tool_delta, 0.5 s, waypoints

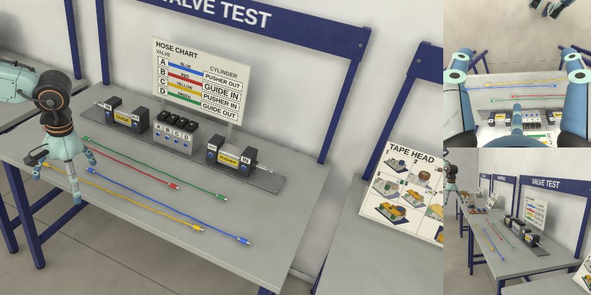R -318 685 725, 0 100 0, -51 0 86, 142, tips 0 -82 147, 71 41 147, -71 41 147. Base. Camera 1032, 6 60 80, 99 -11 0

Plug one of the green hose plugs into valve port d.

B515490520
